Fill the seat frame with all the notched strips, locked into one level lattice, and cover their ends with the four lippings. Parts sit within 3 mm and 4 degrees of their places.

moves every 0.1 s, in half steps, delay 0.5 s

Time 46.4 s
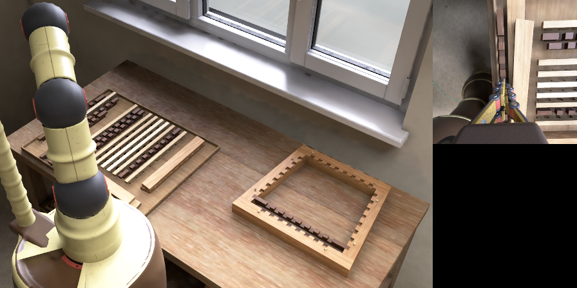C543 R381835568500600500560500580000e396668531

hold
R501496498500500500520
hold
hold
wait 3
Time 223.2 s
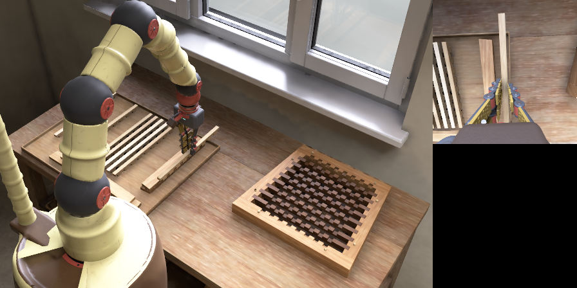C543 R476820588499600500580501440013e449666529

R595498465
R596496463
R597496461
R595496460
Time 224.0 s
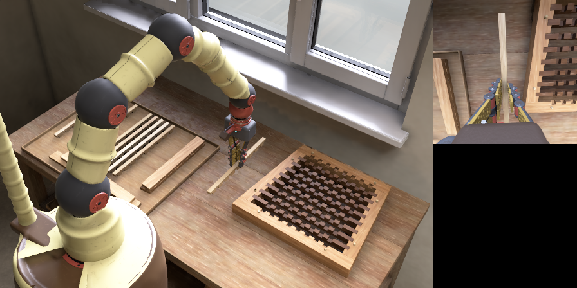C543 R517820573499600500580500440013e470671521

R587492462
R581490464
R577490466
R568492470
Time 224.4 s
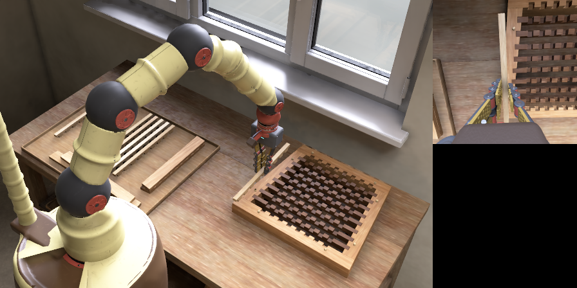C543 R537819565499600500580501440013e481675516

R562494473499502497500
R554498476
R549502480
R534514485
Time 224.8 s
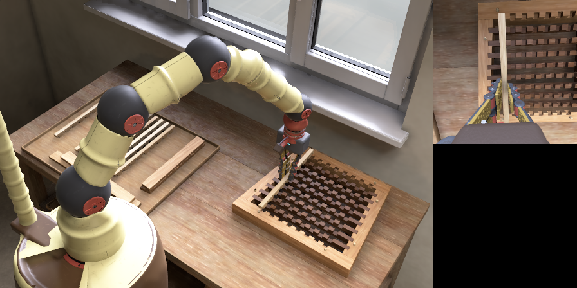C543 R556819557499600500580501440013e490680512

R519526490
R506526497
R501520503
R498514503
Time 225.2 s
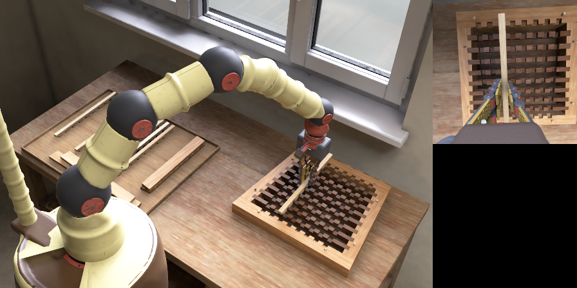C543 R570818551500600499579500439013e497685509

R496510500
R496502500
hold
hold
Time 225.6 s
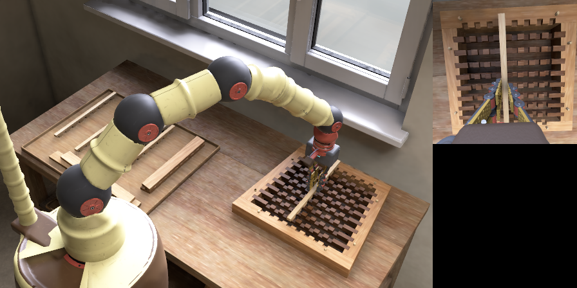C543 R576823549500600499579500439013e501690508

hold
R498496499
hold
hold
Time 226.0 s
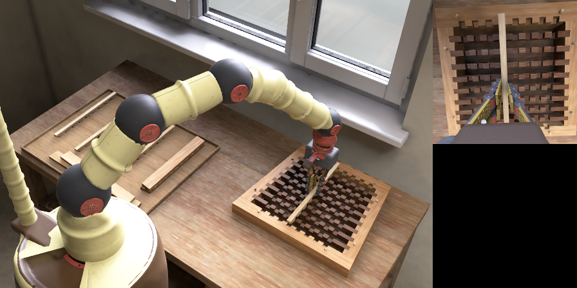C543 R576826550500600499579499439013e502692509

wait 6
R495496501
hold
hold
hold
hold
R498498499
R498500499
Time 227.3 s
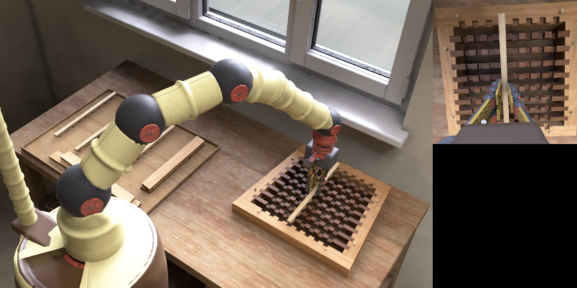C543 R576826550500600499579500439013e502692509

R501500498
R501498498
hold
hold
hold
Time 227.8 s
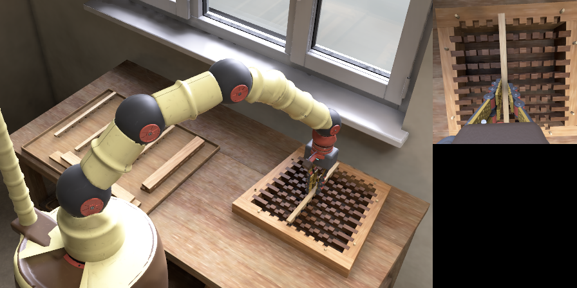C543 R576827550500600499579500439013e502692509

hold
hold
hold
hold
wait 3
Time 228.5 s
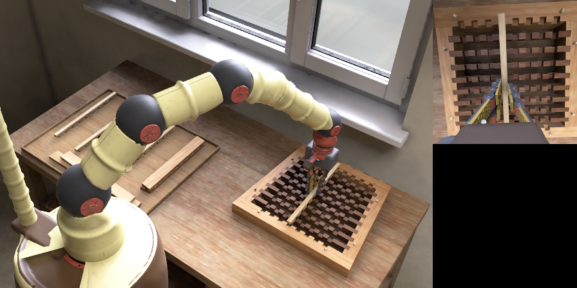C543 R576827550500600499579500439013e502693509

R497498498
R497500498
R497502498
R497502498
R497504498
R497506501
R498508499
R498508499
R498502499
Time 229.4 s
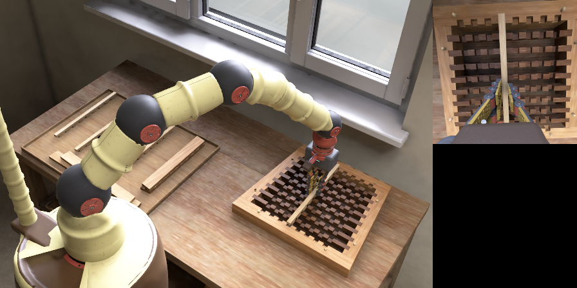C543 R576828549500600499579500439013e502693509

R497500501
R497500501
hold
hold
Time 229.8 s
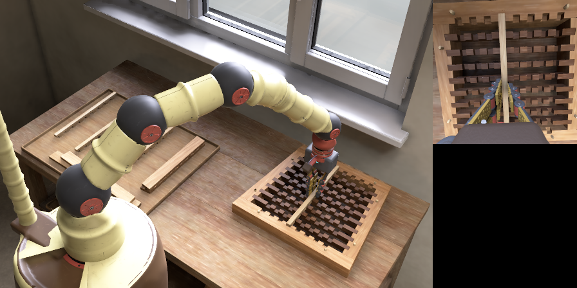C543 R576830549500600499579500439013e503695509

R498496499
hold
hold
hold
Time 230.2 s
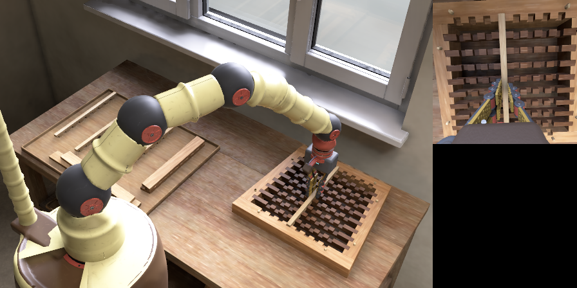C543 R576831550500600499579500439013e503695510

hold
hold
R496496500500500500515
R496494500500500500507
hold
hold
R498496499
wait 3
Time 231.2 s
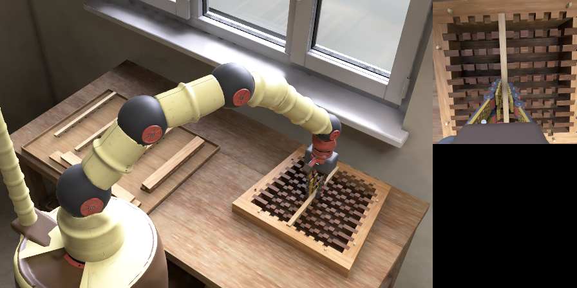C543 R576831550500600499579500439014e503695510

hold
hold
hold
hold
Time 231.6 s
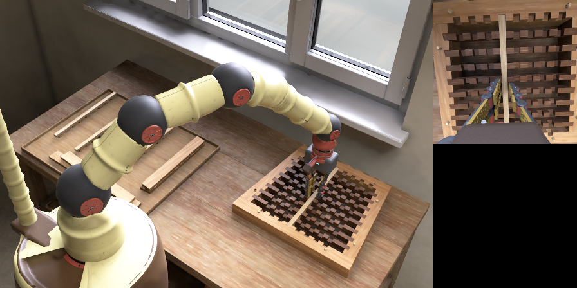C543 R576831550500600499579500439020e503695510

R497492501
R497488501
R498484499
R497484498
R497486498
hold
R497494501
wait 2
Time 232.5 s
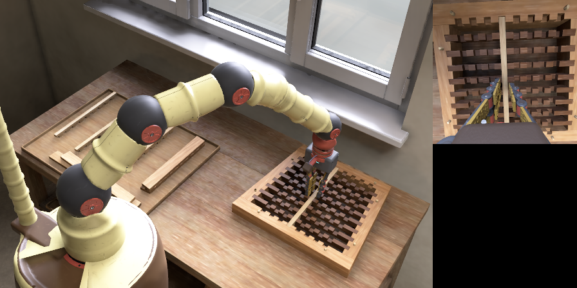C543 R576830550500600499579500439020e503694510

hold
R497496498
hold
hold
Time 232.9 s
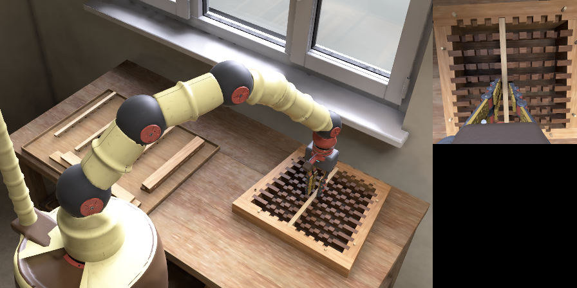C543 R576828550500600499579500439020e502694509

hold
R497488501
R497478501
R491464504
R480458507
R456466516
R434482526
R417494535
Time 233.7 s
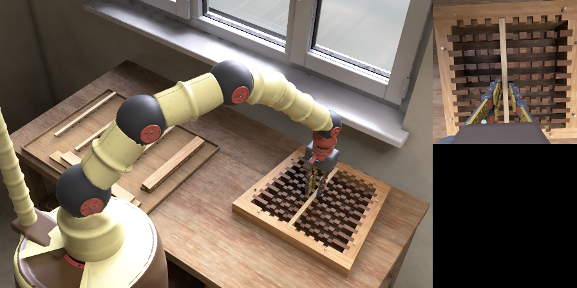C543 R576828550500600499579500439020e502693509

R414496540
R409494542
R406494543
R404492542
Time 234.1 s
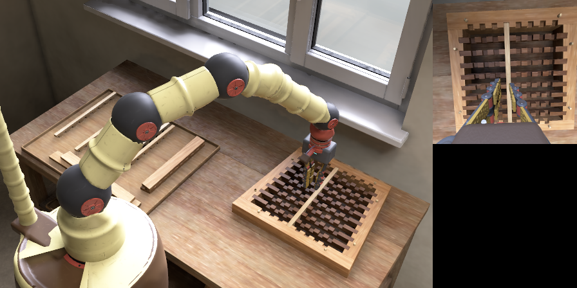C543 R572821552500600500579500439020e498687509

R402492541
R405492540
R406496538
R412498539
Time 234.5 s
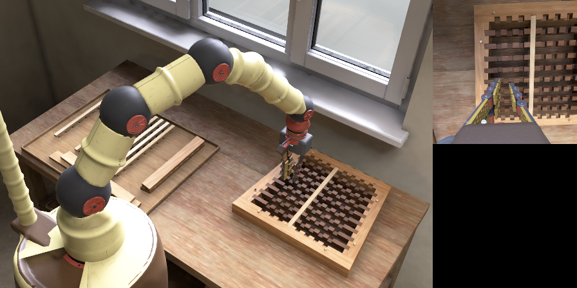C543 R554821560501600499579499439020e489680514

R414500540
R413498542
R409494542
R407492541
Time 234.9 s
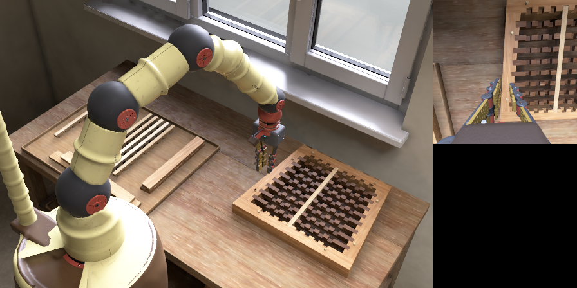C543 R534820569501600499579499439020e478675519

R406492538
R407494541
R409496542
R409494545
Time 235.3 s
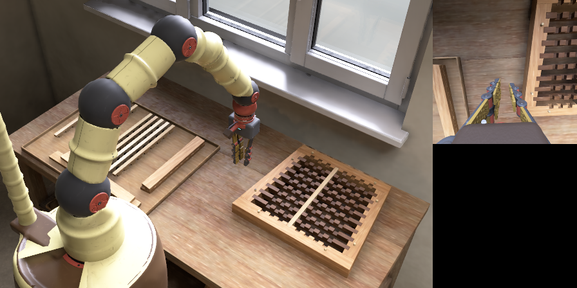C543 R515820578501600499579499439020e469672524

R407492545
R409492542
R412494537
R412496537
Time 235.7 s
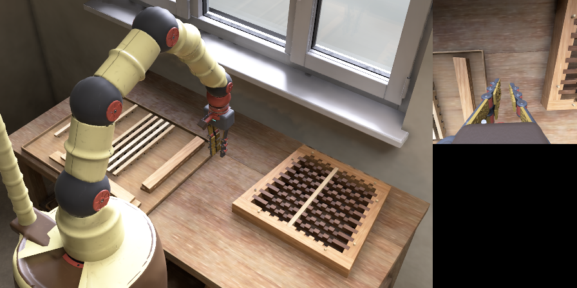C543 R496819587501600499579499439020e458669528

R409496537
R409494537
R409492537
R411492538
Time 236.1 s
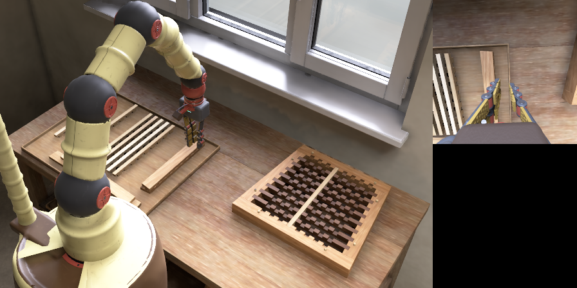C543 R476818597501600499579499439020e448668533

R412492539
R410492543
R409494545
R409494542
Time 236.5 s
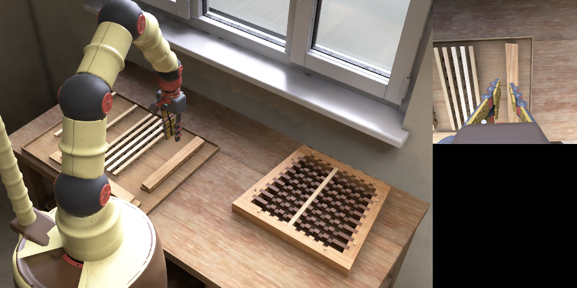C543 R457818606501600499579499439020e437669538

R409494537
R414496536
R424504532
R441524526
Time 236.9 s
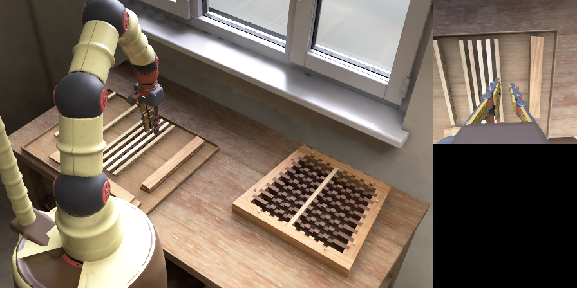C543 R437817615501600499579499439020e427670542

R457542519
R475550511
R491546504
R500538496
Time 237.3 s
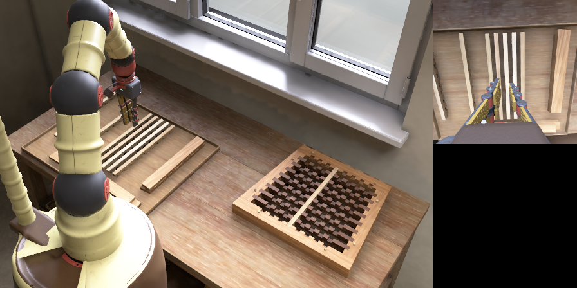C543 R418817624501600499579499439020e417673546

R504530493
R501522494
R499514497
hold
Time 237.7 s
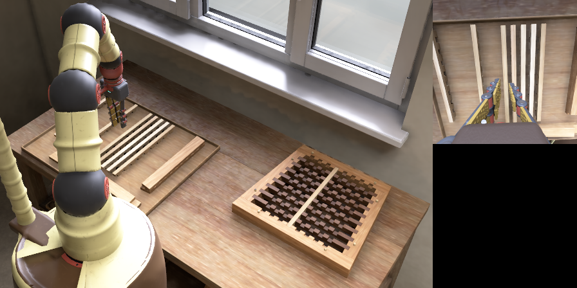C543 R408825629501600499579499439020e412681552

hold
hold
R500496496
hold
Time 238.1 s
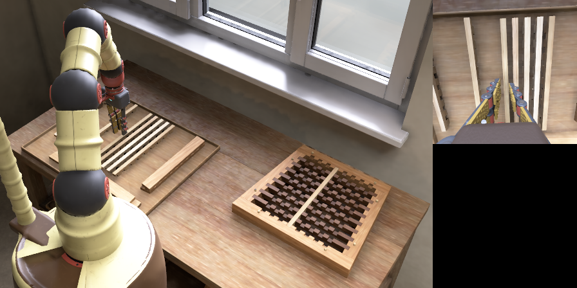C543 R408833628500600499579499439020e412686555

hold
hold
hold
hold
hold
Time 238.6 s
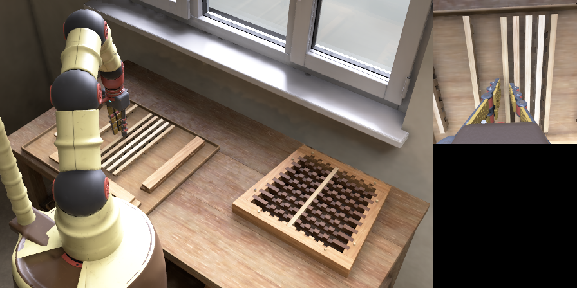C543 R408834628500600499579499439020e412686555

hold
R503496495
hold
hold
R501496498
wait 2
R502498497
R502500497
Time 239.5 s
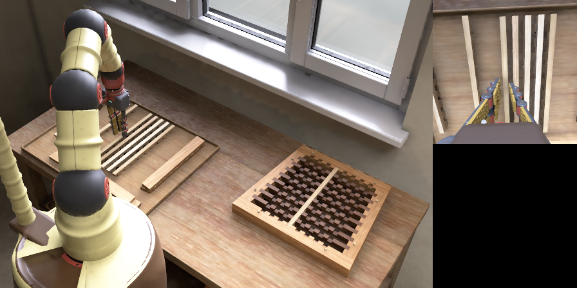C543 R408834628500600499579499439020e412686555

R499504497
R498506499
R499506497
R500506496
R500504496
R500504496
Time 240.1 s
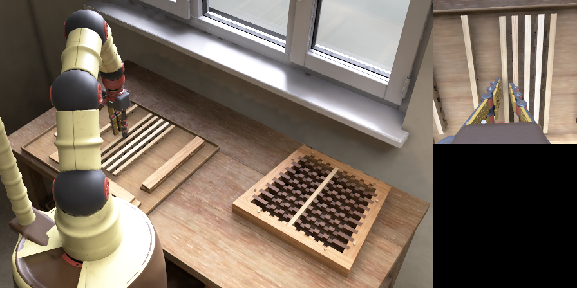C543 R408834628500600499579499439020e412686555

R501502498
hold
R501498498
hold
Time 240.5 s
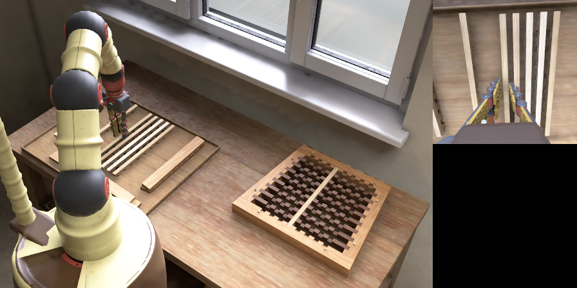C543 R408837628500600499579499439020e412688556

hold
hold
hold
R499496497500498500489
hold
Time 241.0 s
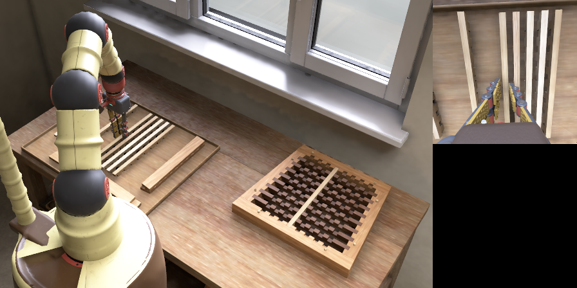C543 R408838628500600499579499439020e412689556

hold
hold
hold
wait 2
R501496498500500500496
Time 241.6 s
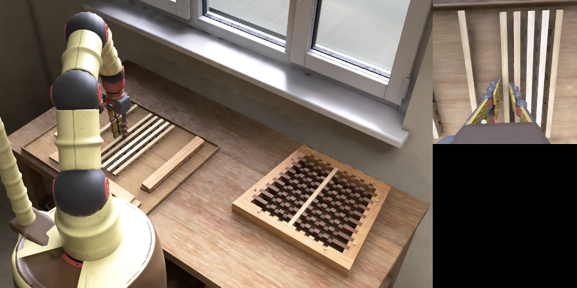C543 R408838628500600499580499440020e412689556

R501496498500500500504
hold
hold
hold
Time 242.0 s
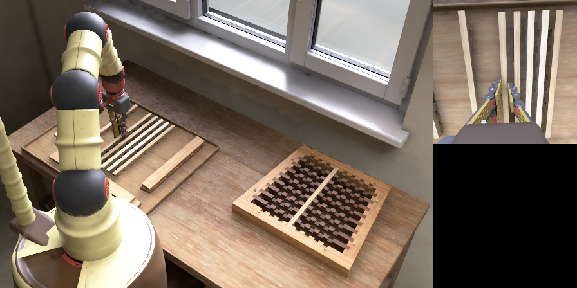C543 R408838628500600499580499440013e412689556

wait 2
R502490497
R502480497
R501468498
R501458498
R505446496
R512438491
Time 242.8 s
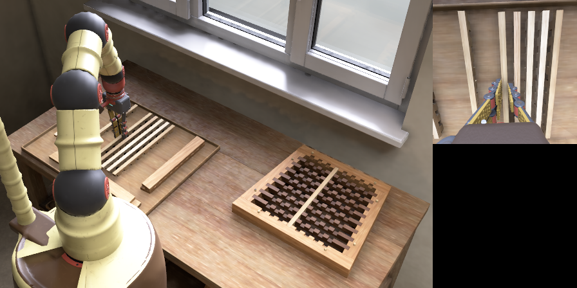C543 R408838628500600499580499440013e412689556

R537446480
R563462467
R583480460
R592488461
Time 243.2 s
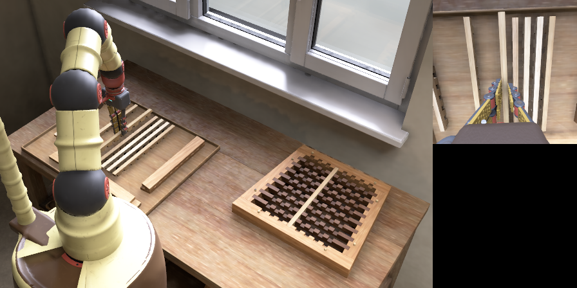C543 R408831628500600499580499440013e412685554

R596494458
R596492458
R595496456
R593498452
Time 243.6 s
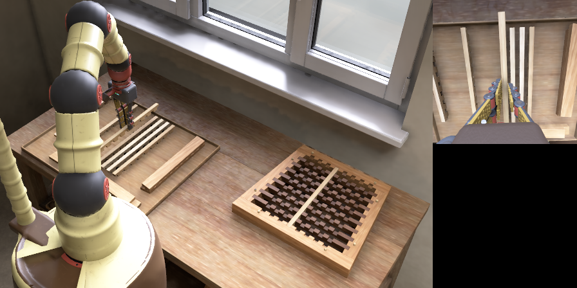C543 R418822623500600500580500440013e417677549

R593496452
R593490452
R594488453
R593488455
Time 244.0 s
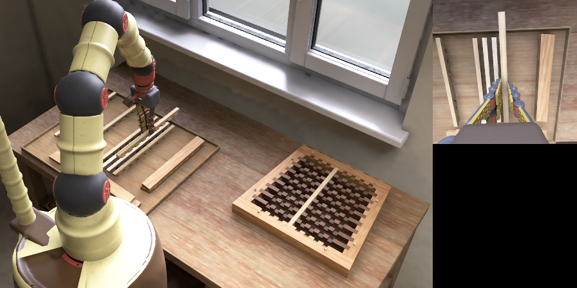C543 R438821615499600499580500440013e427673544

R595492456
R595496456
R596496454
R597496452
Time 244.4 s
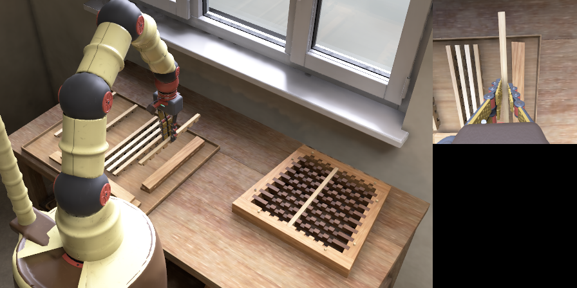C543 R458820606500600500580500440013e438671539

R598494455
R597496457
R595494456
R592492454
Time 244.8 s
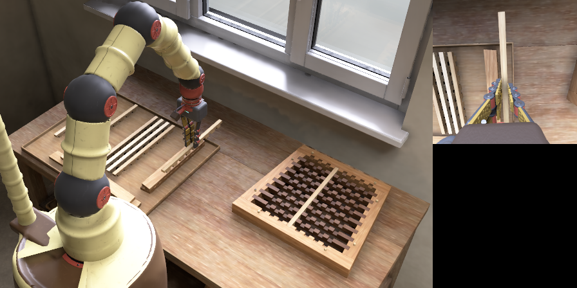C543 R478820596499600499580500440013e448669534

R590490453
R591492455
R590494457
R590496457
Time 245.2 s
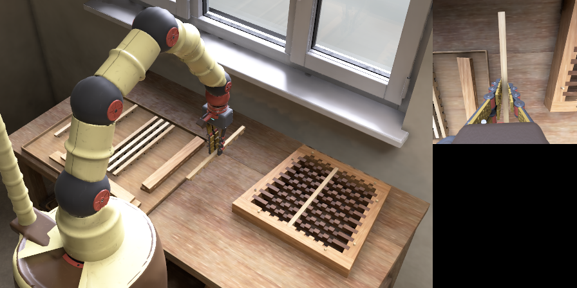C543 R499820587499600499580500440013e459670529

R591496455
R592494456
R590492457
R585494457
